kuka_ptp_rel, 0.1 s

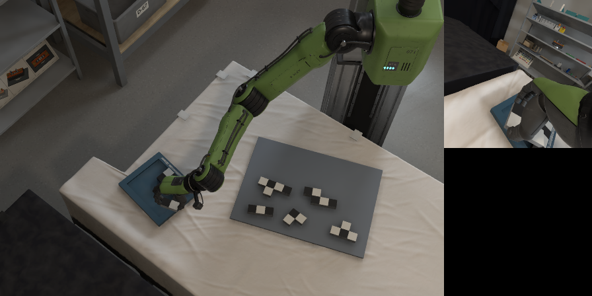R joints 16 46 64 -80 95, 426 -658 79, 9 -15 -98, -27 -95 12, 50, tips 14 12 124, 23 77 125, 6 77 125, -10 43 56. Torso joints 706. Base. Camera 1218 -415 1753, -51 -5 -86, -6 100 -1

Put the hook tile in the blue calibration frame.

PTP_REL {A1 2.04, A2 -0.12, A3 -2.93, A4 -0.77, A5 1.24}
GRIP(35.1)
